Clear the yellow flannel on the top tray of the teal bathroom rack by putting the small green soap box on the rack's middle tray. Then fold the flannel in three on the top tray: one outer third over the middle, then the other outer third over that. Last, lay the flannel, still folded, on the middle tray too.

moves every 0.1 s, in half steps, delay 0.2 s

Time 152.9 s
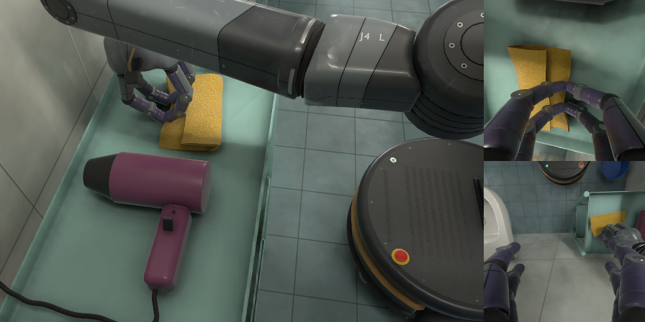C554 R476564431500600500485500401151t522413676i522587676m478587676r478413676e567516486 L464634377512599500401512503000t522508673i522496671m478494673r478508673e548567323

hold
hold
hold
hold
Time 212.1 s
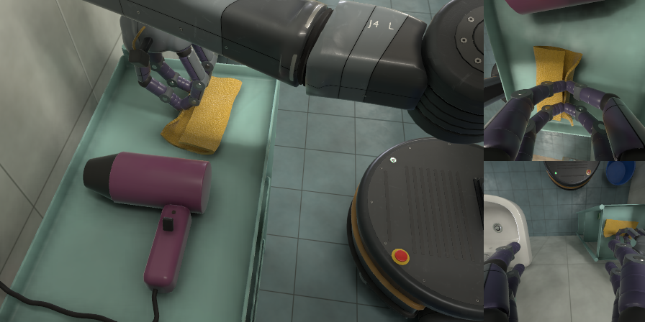C554 R491558449500600500485500401151t522413676i522587676m478587676r478413676e579514509 L473627377519598495404519522000t522509674i522496672m478494673r478506673e548564320

hold
hold
hold
hold
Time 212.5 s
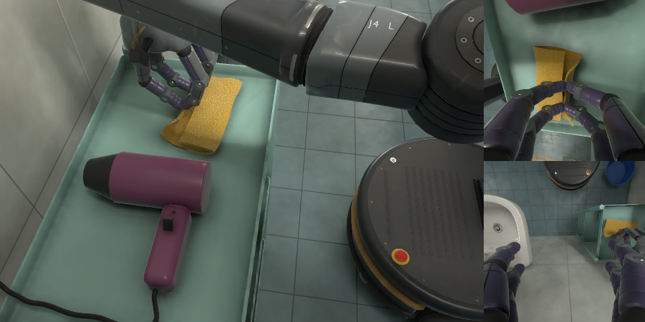C554 R491558449500600500485500401151t522413676i522587676m478587676r478413676e579514509 L473627377519598495404519522000t522509674i522496672m478494673r478506673e548564320

hold
hold
L504498500502500506500
L506496498504500512500
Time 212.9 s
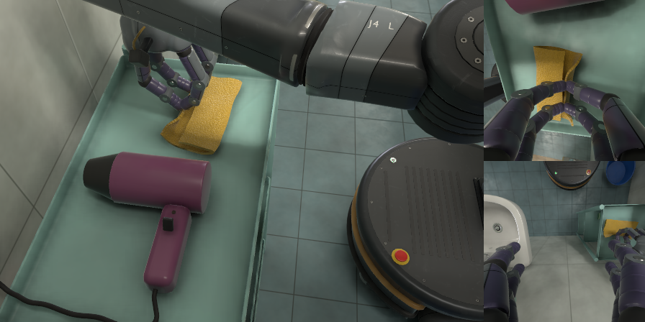C554 R491558449500600500485500401151t522413676i522587676m478587676r478413676e579514509 L473627377519598495404519522000t522509674i522496672m478494673r478506673e548564320

L512494496504500518500
L518494496504500520500
L522496496505500524500
L524496493507500526500e539514437
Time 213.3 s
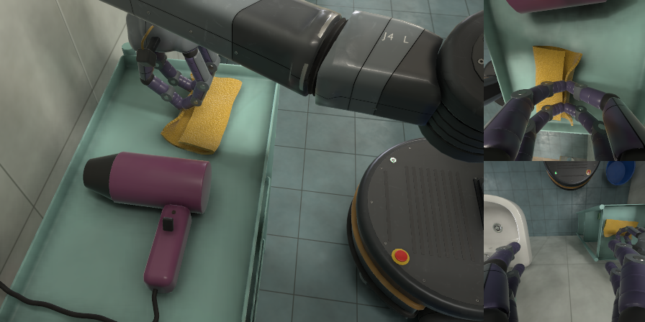C554 R491558449500600500485500401151t522413676i522587676m478587676r478413676e579514509 L474626377510599497403511523000t522508674i522496672m478494673r478506673e550565313

L526498493507500526500
L526500493507500526500
L526502493507500526500
L526504495507500526500
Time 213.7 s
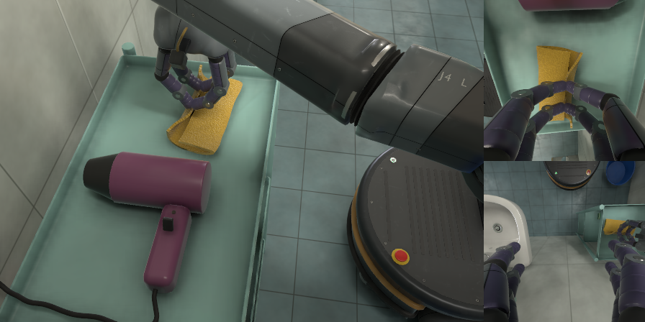C554 R491558449500600500485500401151t522413676i522587676m478587676r478413676e579513509 L478626376491600502403491523000t522508674i522496672m478494673r478506673e558568300

L526506495507500524500
L526506493506500520500
L524504493504500518500
L524506495504500514500t500502502i500496504m500497503r500502503
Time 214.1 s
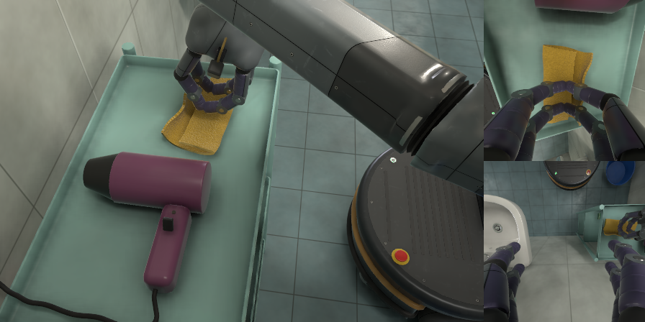C554 R491558449500600500485500401151t522413676i522587676m478587676r478413676e579513509 L483627375471596506407471522000t522508674i522496672m478494673r478506673e568568288

L514504498t500500502i500497504m500499503r500501503
Li500498503m500500502r500499502
L500500502500500500500t500496500i500501501m500503500
Lt500495498i500506498m500507497r500493497
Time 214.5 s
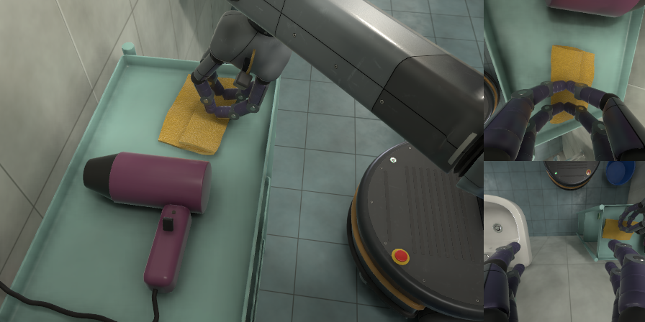C554 R491558449500600500485500401151t522413676i522587676m478587676r478413676e579513509 L487627374462592509410461521000t522510676i522493675m478491675r478508676e574567282

Lt500487494i500519491m500520490r500480490
Lt500487494
Lt500494497i500509496m500510496r500490496
Lt500498499i500503499m500504499r500496499
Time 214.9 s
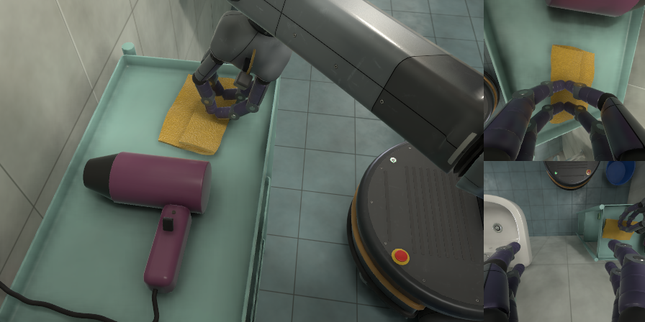C554 R491558449500600500485500401151t522413676i522587676m478587676r478413676e579513509 L487627374462592509410461521000t522508676i522494675m478493675r478507676e574567282

Lt500499499i500502499m500503499
Lr500496498
hold
Lm500504498
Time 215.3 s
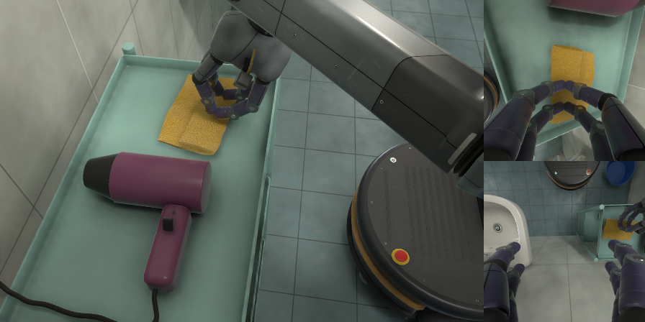C554 R491558449500600500485500401151t522413676i522587676m478587676r478413676e579513509 L487627374462592509410461521000t522509676i522493676m478492676r478508676e574567282

Lr500496498
hold
hold
Lm500503498
